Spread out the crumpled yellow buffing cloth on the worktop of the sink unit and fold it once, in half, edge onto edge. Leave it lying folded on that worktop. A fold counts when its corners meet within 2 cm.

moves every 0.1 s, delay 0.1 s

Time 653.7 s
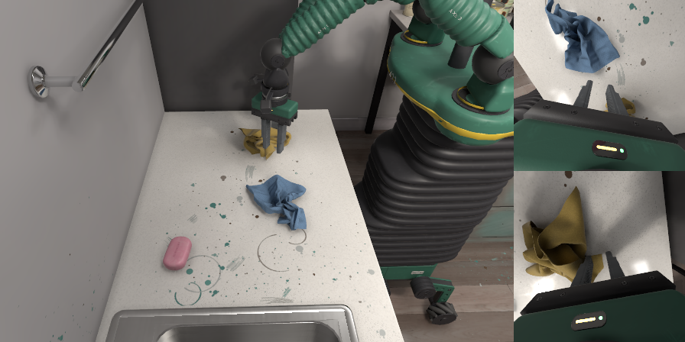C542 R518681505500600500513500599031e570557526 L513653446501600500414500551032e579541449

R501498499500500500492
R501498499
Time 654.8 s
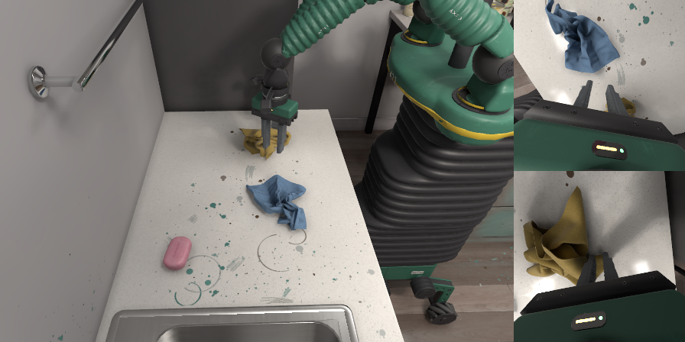C542 R518681504500600500513500599011e570557526 L513653446501600500414500551032e579541449

hold
R501501499
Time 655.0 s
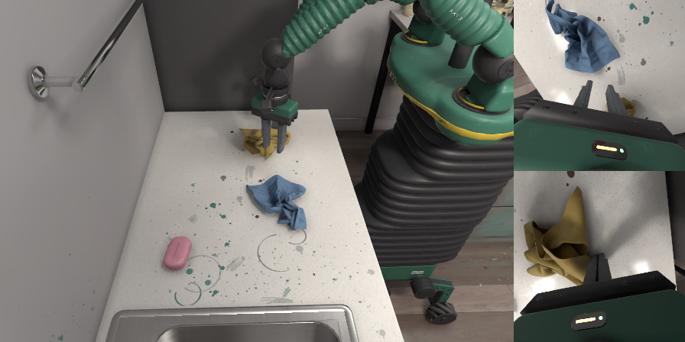C542 R518681504500600500513500599002e570557525 L513653446501600500414500551032e579541449

R501501499
hold
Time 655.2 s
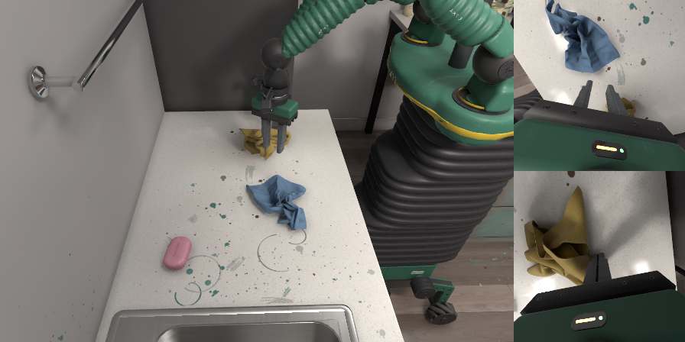C542 R518681504500600500513500599002e570557525 L513653446501600500414500551032e579542449

R501501499
hold
hold
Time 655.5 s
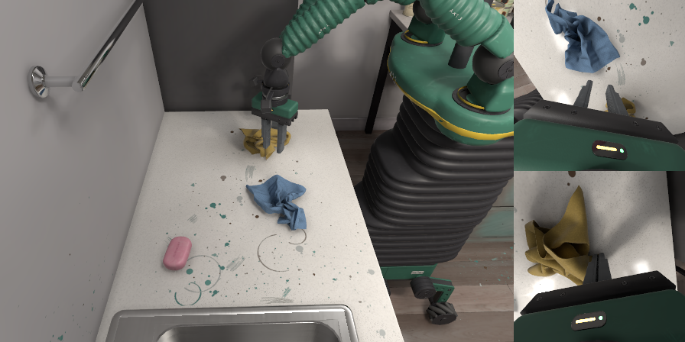C542 R518681503500600500513500599002e570558525 L513653446501600500414500551032e579542449

hold
R502496501500502500500
R504490501500505500500
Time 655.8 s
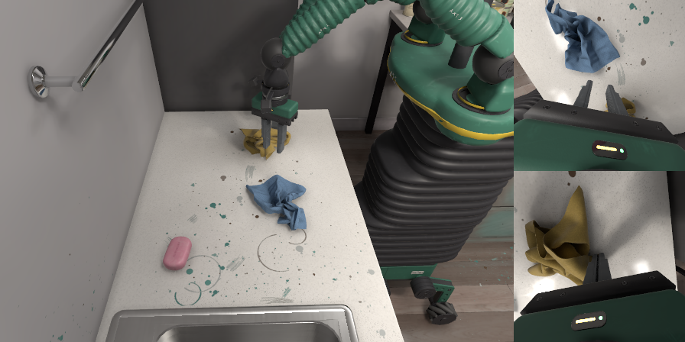C542 R518681503500600500513500599001e570558525 L513653446501600500414500551032e579542449

R505480503499509500500 L501498501
R507472505499513500495 L502499502500499501500
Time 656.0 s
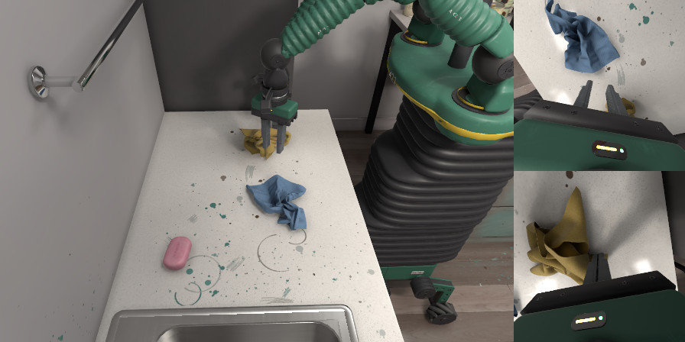C542 R519679504500600500518500598001e570556525 L513653446501600500414501551032e579542449

R509472507500516500500 L502502506500497501500
R510479508500517500500 L501505510500495500500
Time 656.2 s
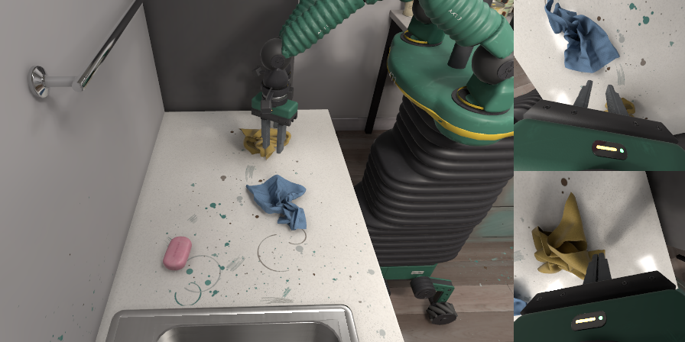C542 R520673505500600499528501596000e572551526 L513653447500600500413500550032e579541450

R511487509500519499500 L499509514500493500500
R511493509500519499500 L497512518499491500500
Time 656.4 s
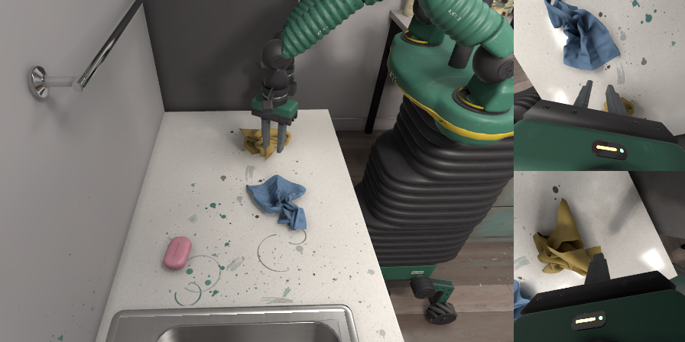C542 R522669506499600499540501592000e575547526 L513655449500600500411500546032e579542451

R512496509500519500500 L497513519499490501500
R513496509500520500500 L498513520500489501500
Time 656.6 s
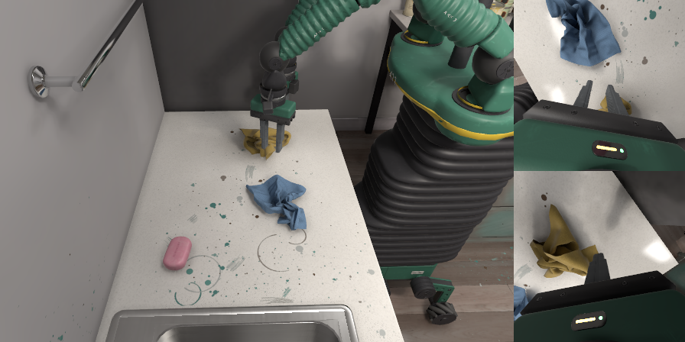C542 R524669508500600499550501587000e576545526 L513657452500600500409500542032e577544453

R513496510500520500500 L499512520500489501500
R513495510500520500500 L498512519500490500500
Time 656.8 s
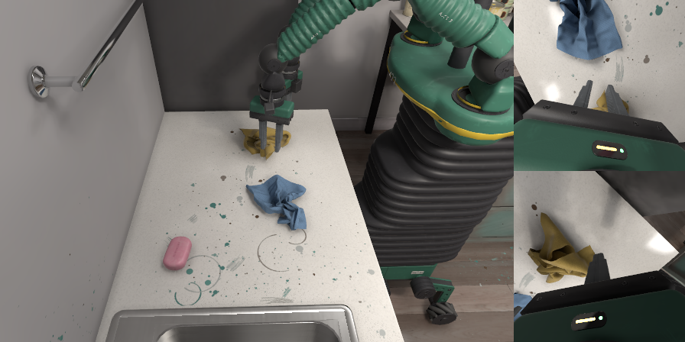C542 R527668510500600499565501576000e578542525 L512661457500600500405500532032e576546456

R512496509500519500500 L497512519500490500500
R512496509501519499500 L498514519500490501500
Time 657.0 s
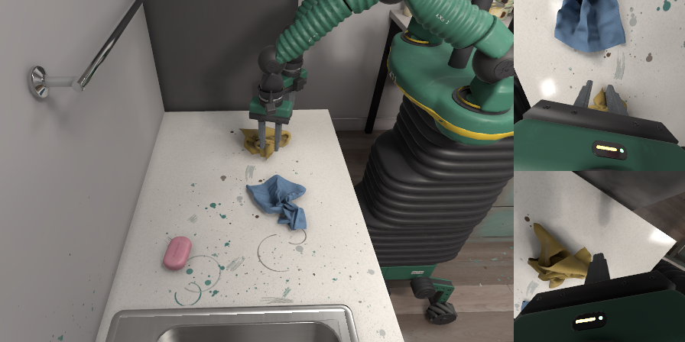C542 R529667512499600499575501566000e580540525 L511664461500600499403501526032e575549459

R511497508501517499500 L499516517500491501500
R509496507500513500500 L499517514500493501500
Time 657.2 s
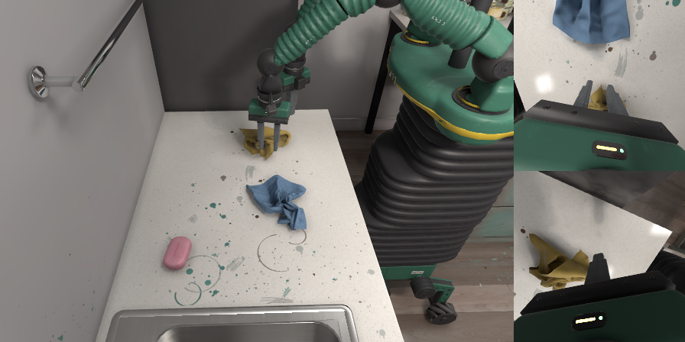C542 R532667514500600500583500555000e581539525 L511667465500600499402500518032e574552461

R506497504500508500500 L500520508500496500500
R504498502500504500500 L501522504500498500500
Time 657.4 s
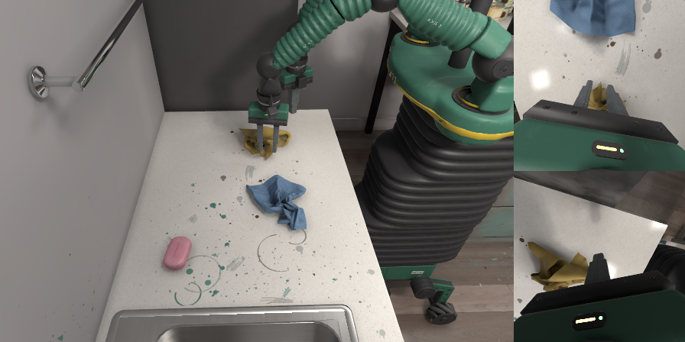C542 R533666515500600500588501548000e582538524 L510671467500600499401500514032e573555464

L500518501
L500512500
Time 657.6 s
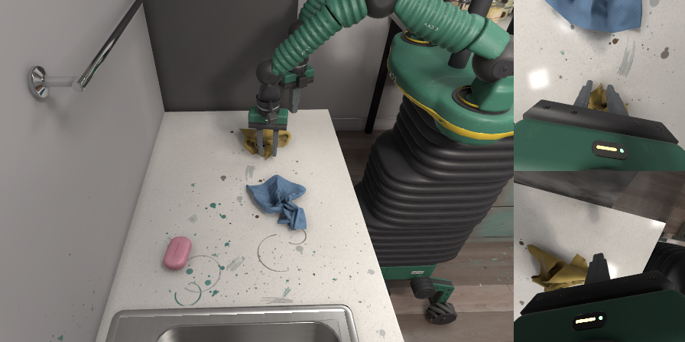C542 R533666515500600500589501546000e583537524 L510676468501600499401501513032e572558464

R501499500
L502500500
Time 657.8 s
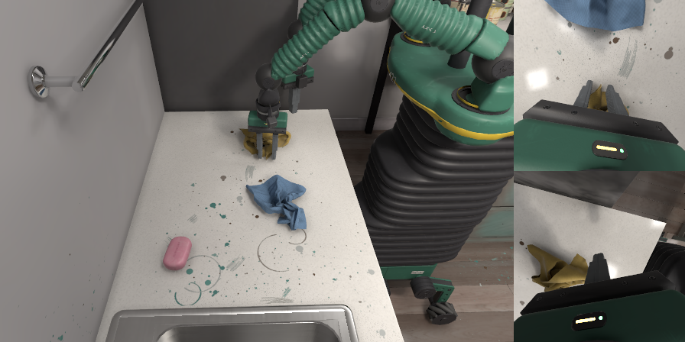C542 R533666515500600500589500547000e583537524 L510678468500600499401501513032e571560464

hold
hold
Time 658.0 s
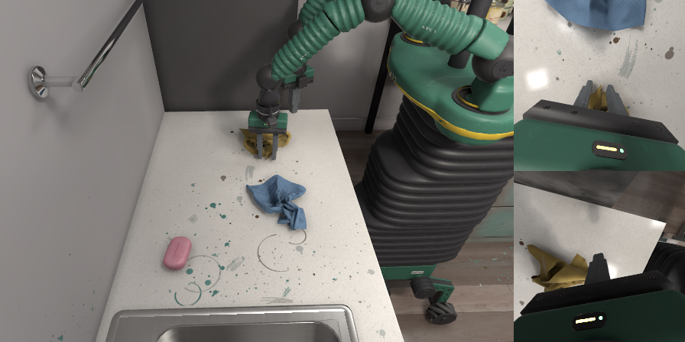C542 R533666515500600500588500547000e583537524 L510679468500600499401500513032e571561464

hold
L501499499
L502500499
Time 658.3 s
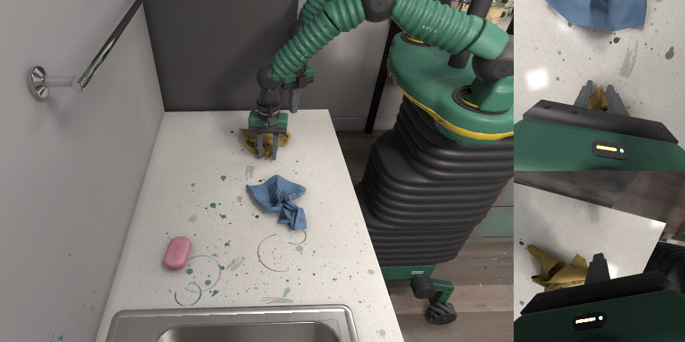C542 R533666515500600500588500547000e583537524 L510679468500600499401500513032e571560464

L503501499
L502501499
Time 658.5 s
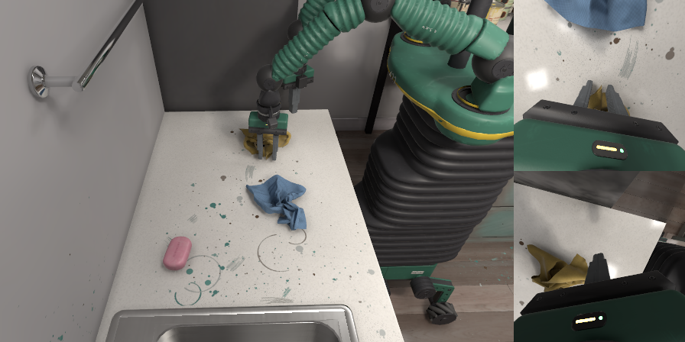C542 R533667515500600500588500547000e583537524 L510679467500600499401500513032e571560464

L502501499
L501501500
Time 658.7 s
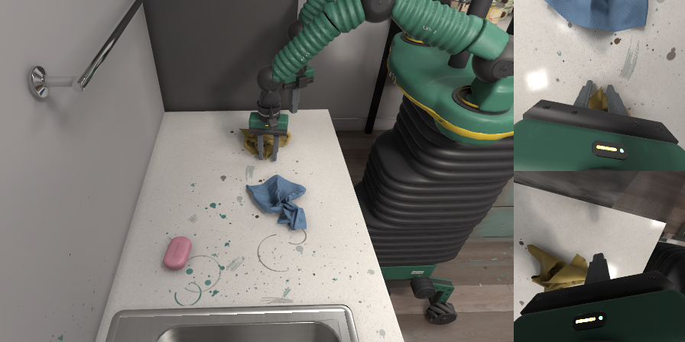C542 R533666515500600500588500547000e583537524 L511680467500600499401500513032e571561464

L501502500
L501502500
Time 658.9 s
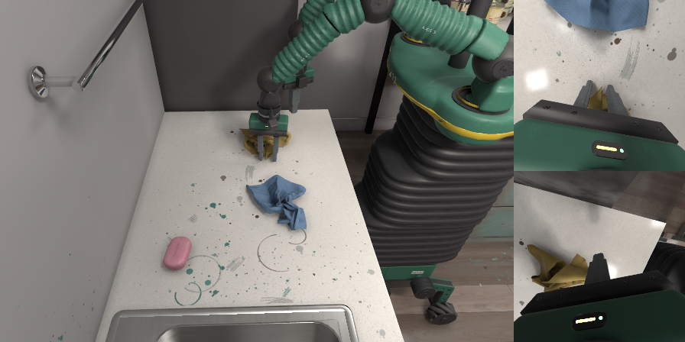C542 R533666515500600500588500547000e583537524 L511680467500600499401500513032e571561464

L501502500
L501501500
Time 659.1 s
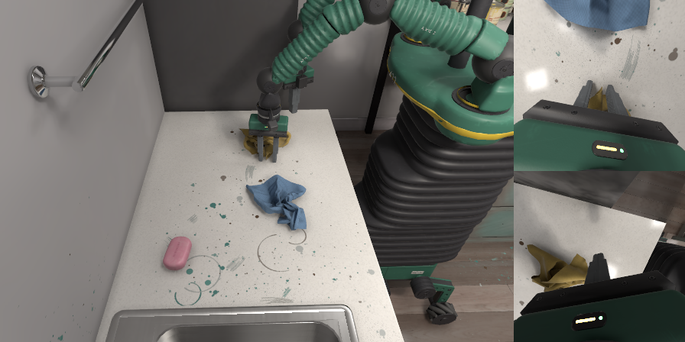C542 R533667515500600500588500547000e583537524 L511681467500600499401500513032e571562464

L502501500
L501501500
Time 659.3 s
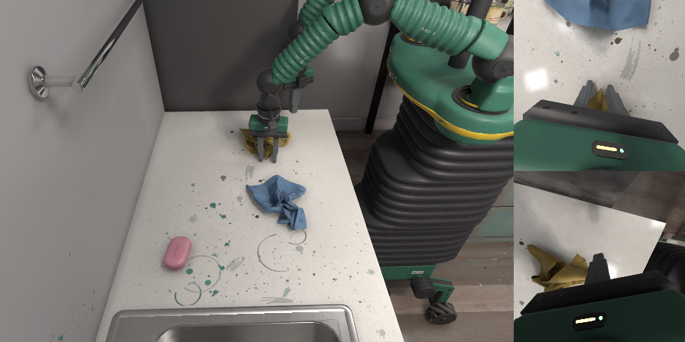C542 R533667515500600500588500547000e583537524 L511682467500600499401500513032e571562464

L501501500500500501492
L500501501
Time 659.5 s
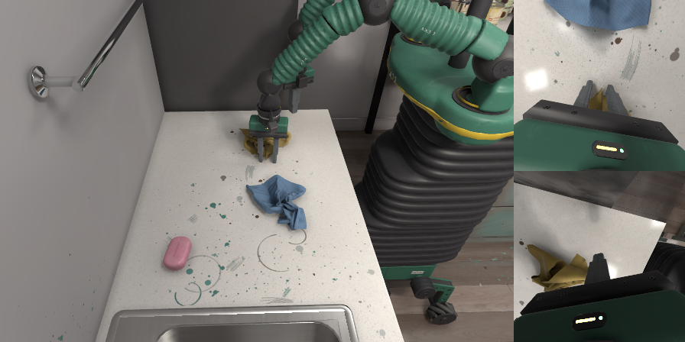C542 R533666515500600500588500547000e583537524 L511682467500600499401500513031e570562464

L499501501500500500491
hold
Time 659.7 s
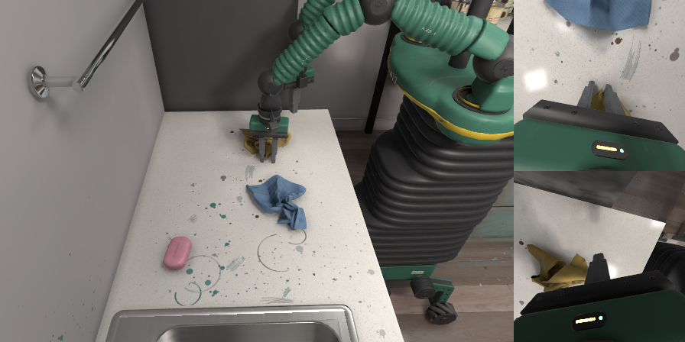C542 R534666515500600500588501547000e583537524 L511682467500600499401500513018e570562464

L498501500500500500492
hold
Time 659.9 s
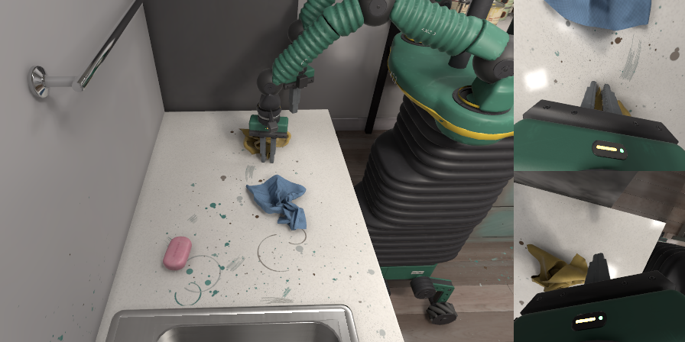C542 R534666515500600500588500547000e583537524 L510682467500600499401500513009e570563464

L499501500500500500495
L498501500
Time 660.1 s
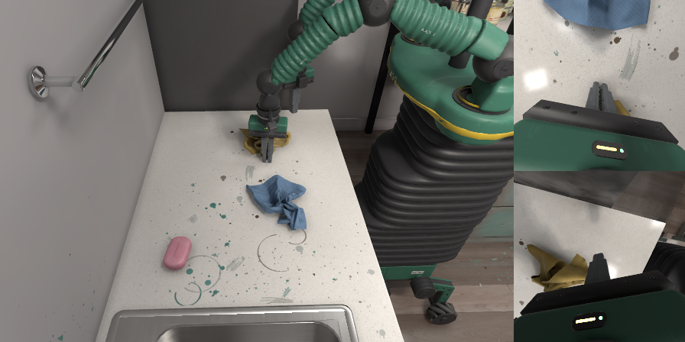C542 R534666515500600500588500547000e583537524 L510682467500600500401500513002e570563464

hold
L498501500
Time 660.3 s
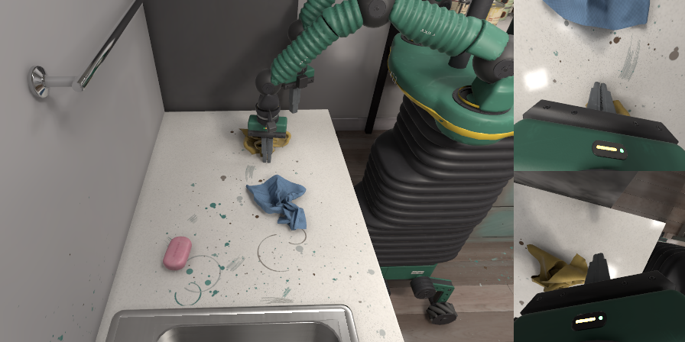C542 R534666515500600500588500547000e583537524 L510682467501600500401501513002e570563464

hold
L497501500
hold
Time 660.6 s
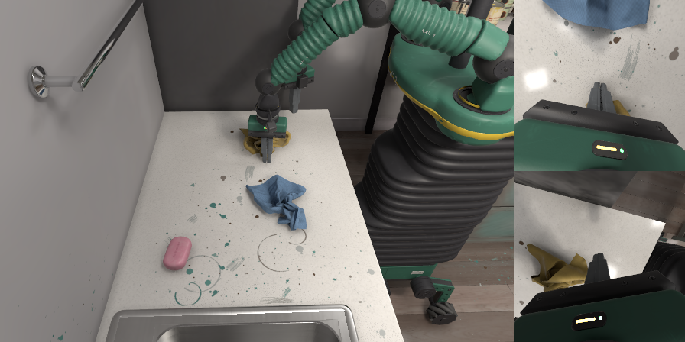C542 R534666515500600500588501547000e583537524 L510682467501600500401501513002e570564464

hold
R498500499500498500500 L499500500501499501500
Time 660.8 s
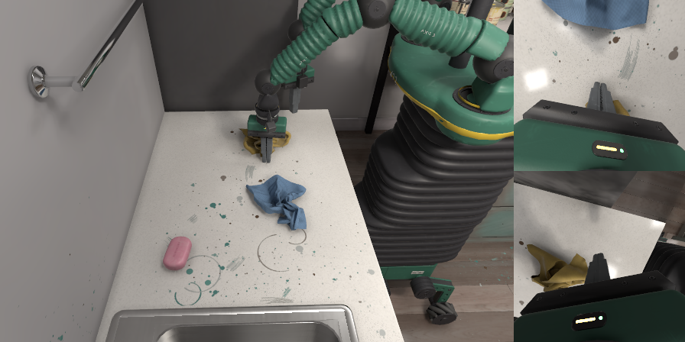C542 R534666515500600500588501547000e583537524 L510682467501600500401501513002e570564464

R496500498500495500510 L499499499502499501500
R493501496500489500509 L500496497503499500500
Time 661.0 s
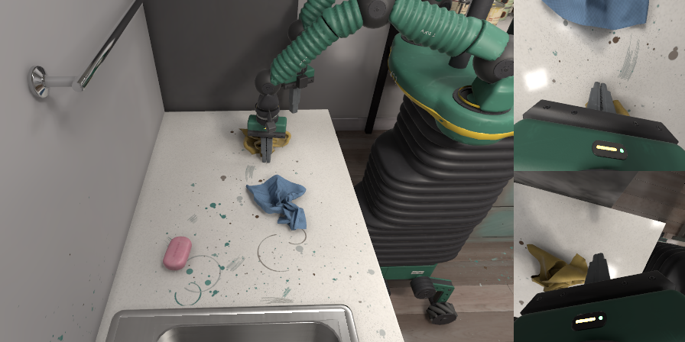C542 R534666515500600500588501547000e582538524 L510682467500600500401500513002e570564464

R491502493500485500514 L500494494505499500500
R490503492500482500500 L501491494506499500500
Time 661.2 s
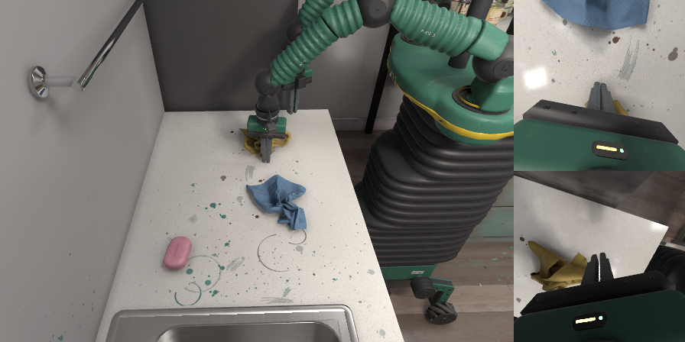C542 R532667514500600500584500553008e582538525 L509681467500600502401500512002e570563462

R490503492500481500509 L502490494506499500500
R489503492500481500500 L503491494506499499500
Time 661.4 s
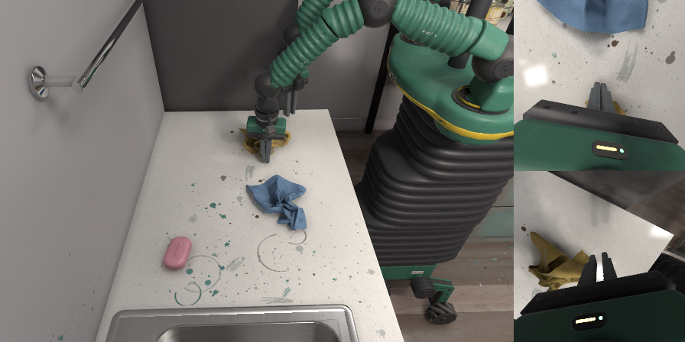C542 R530668513500600500579500561014e580540525 L509681466500600505401499511002e570561459

R488503492500481500506 L502491494507499499500
R489503492500481500500 L502491494507499499500
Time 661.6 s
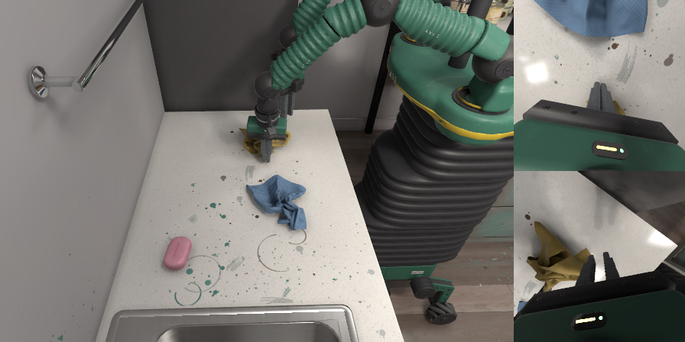C542 R527669511500600500567500574020e578543525 L509678465500599510401499511002e570560456

R489504492500481501505 L502491494506499500500
R490506493500483501500 L502492495505499500500
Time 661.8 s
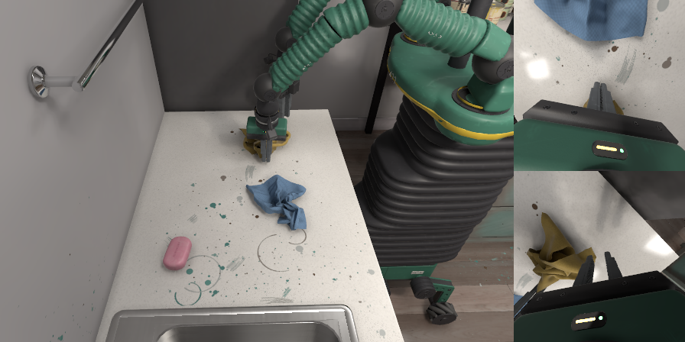C542 R524670509501600500556499583026e576545525 L509677463501599515400499510002e570559452

R492510495500486500500 L502493496505499499500
R495515497500491500500 L501495498
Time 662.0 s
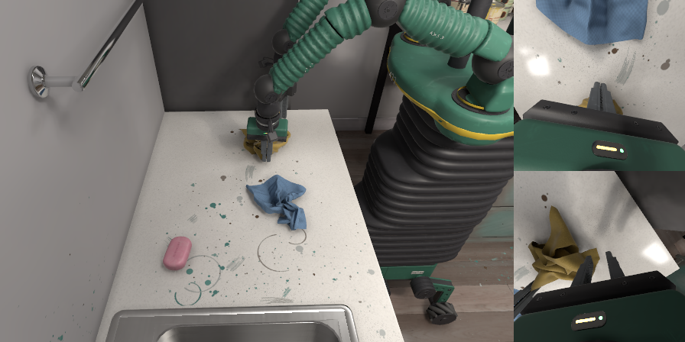C542 R522671508500600500548500588031e575547525 L509676462501598518400499509002e570558449

R498519498 L501497499502500500500
R500516499499498501500
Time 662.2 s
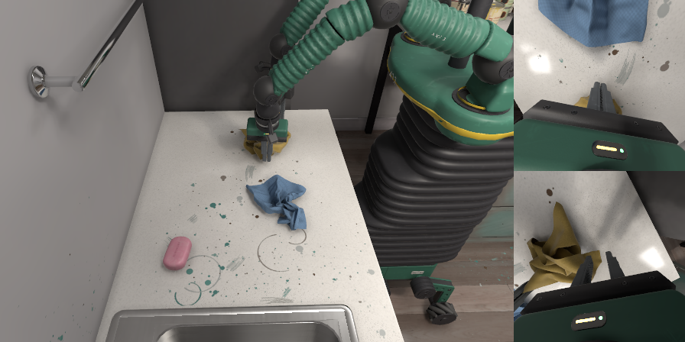C542 R520674507501600501538499592031e573551525 L510675461501598522400500509002e570558447

R501510500
R502504501
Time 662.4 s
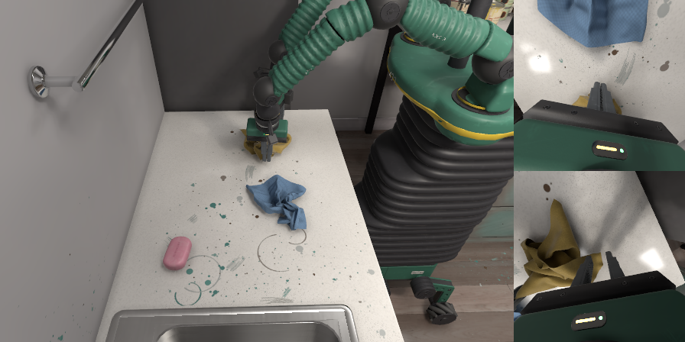C542 R520678507501600501537499593031e571554525 L510675461501597522400499509002e570558447

hold
hold
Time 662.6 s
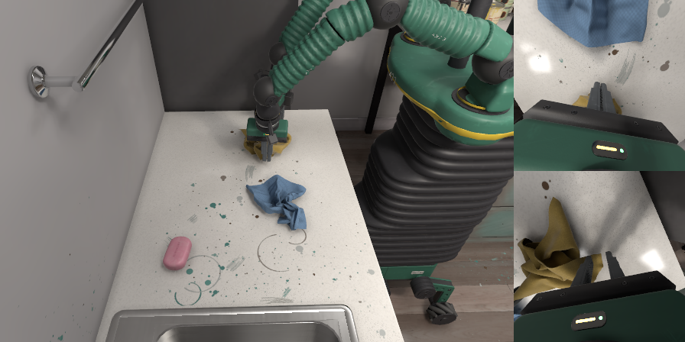C542 R520680507500600500537500593031e571554525 L510675461501597523400499509002e570558447

L501499500
hold
R501499500
R501501500
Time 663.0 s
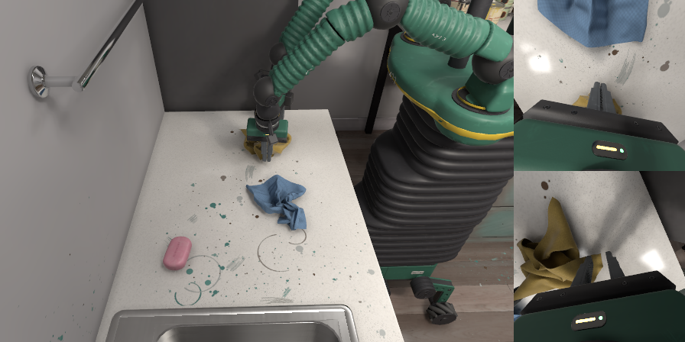C542 R520680507500600500537500593031e571554525 L510675461501597523400499509002e570558447

R501502500
R501502501
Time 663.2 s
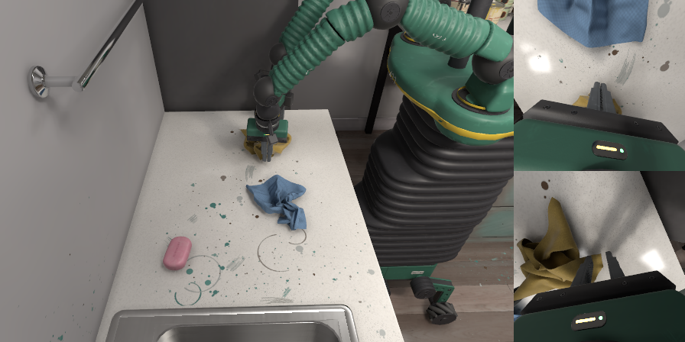C542 R520680507500600500537500593031e571555525 L510675461501597523400499509002e570558447

R501501501
R501501501
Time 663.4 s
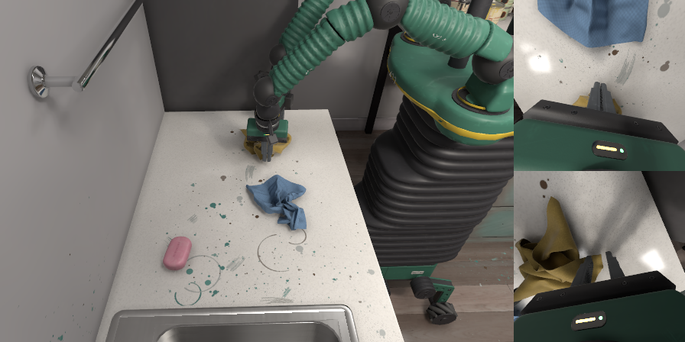C542 R520681507500600500537500593031e571555525 L510675461501597523400499509002e570558447

R501501500
hold
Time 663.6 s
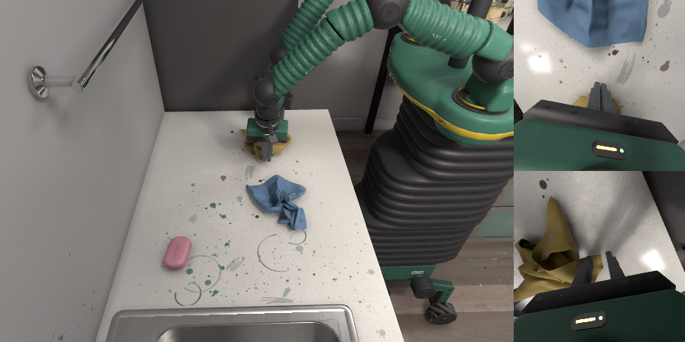C542 R520681507500600500537500593031e571555525 L510675461501597523400499509002e570558447

hold
R501502501
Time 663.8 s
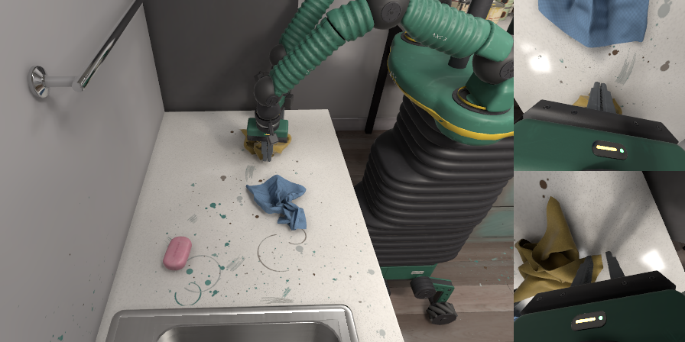C542 R520681507500600500537500593031e571555525 L510675461501597523400499509002e570558447

R501502500501500500493
R501501500
R501501499500500499487
